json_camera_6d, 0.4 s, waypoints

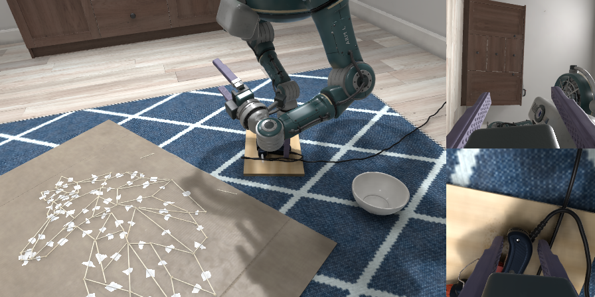R 218 4 1188, 7 80 60, 1 60 -80, 45. L -7 -182 864, -48 -67 58, -14 -59 -80, 80. Camera 766, -7 -80 -60
{"right": {"position": [0.218, 0.004, 1.188], "rotation": [0.997, -0.064, -0.032, 0.013, 0.603, -0.798], "gripper": 0.045}, "left": {"position": [-0.007, -0.182, 0.864], "rotation": [-0.869, 0.457, -0.189, -0.137, -0.590, -0.796], "gripper": 0.080}}

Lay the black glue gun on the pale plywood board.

{"right": {"position": [0.213, -0.042, 1.153], "rotation": [0.998, -0.063, -0.032, 0.013, 0.603, -0.797], "gripper": 0.080}, "left": {"position": [-0.007, -0.182, 0.864], "rotation": [-0.869, 0.457, -0.189, -0.137, -0.590, -0.796], "gripper": 0.080}}
